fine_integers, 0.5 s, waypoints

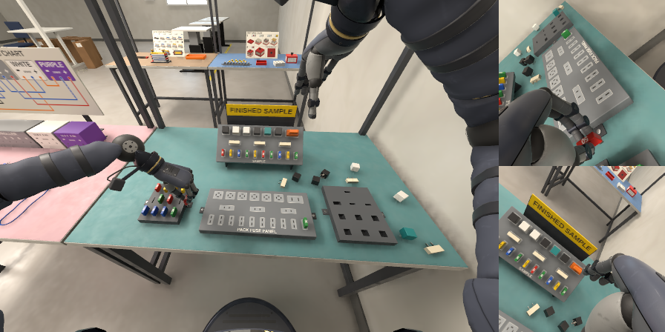R 494 -123 399, 0 0 -100, 100 0 0, 96, tips 15 -12 123, 21 106 124, 4 106 125, -13 107 122, -28 104 102. L 450 213 85, -1 -2 -100, 7 100 -2, 5, tips 15 -37 124, 24 -57 125, 6 -56 126, -10 -43 55, -22 -42 51. Base. Head 0 45. Camera 131 0 555, 71 0 -71, 0 -100 0
49402,-12324,39922,22213,22216,-9,9600,1494,-1199,12308,2112,10565,12424,395,10619,12530,-1255,10669,12163,-2816,10436,10223,44979,21304,8505,-1124,-31310,265,467,1484,-3693,12418,2368,-5692,12499,640,-5628,12565,-988,-4334,5547,-2179,-4195,5072,0,0,0,15,7856

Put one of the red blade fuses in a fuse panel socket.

49404,-12324,39932,22212,22215,-4,9600,1493,-1193,12310,2112,10562,12425,393,10616,12531,-1256,10666,12164,-2816,10434,10224,40781,13971,7572,-1489,-31135,631,0,1591,-4754,12094,2272,-5154,12348,598,-5062,12326,-1000,-4363,5527,-2108,-4109,5124,0,0,1,13,7856
